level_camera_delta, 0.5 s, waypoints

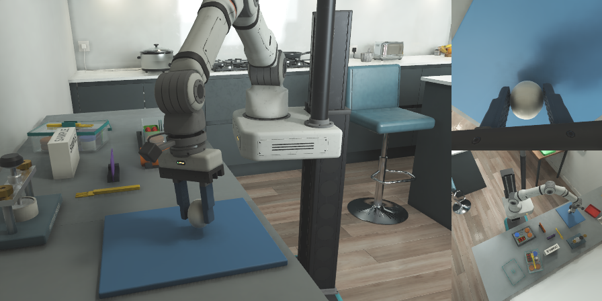R -59 331 628, 9 99 -5, -85 10 52, 42. Base. Camera 383, -1 32 95, 100 2 0

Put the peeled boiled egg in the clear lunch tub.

R499481501500500500499 B500500500
